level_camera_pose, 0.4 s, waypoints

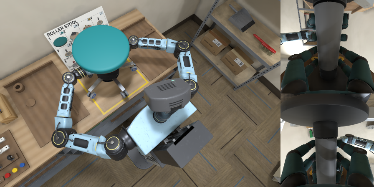R -135 868 514, -75 24 -62, 63 -4 -78, 45, tips 19 -33 131, 19 28 130, -19 27 131, -19 -33 131. L -142 801 512, 77 0 64, -63 4 77, 45, tips 19 33 131, 19 -28 131, -19 -28 131, -19 33 131. Base. Camera 1861, 8 93 35, 100 -9 0
R466717379425524438563496422045t500500500i500500500m500500500r500500500 L464700378577500564437504577045t500500500i500500500m500500500r500500500 B500500500

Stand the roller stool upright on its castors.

R467721378425524438563498422030t500527492i500470488m500470488r500537487 L465704377578500563437500578030t499475493i500532487m500532487r500463487
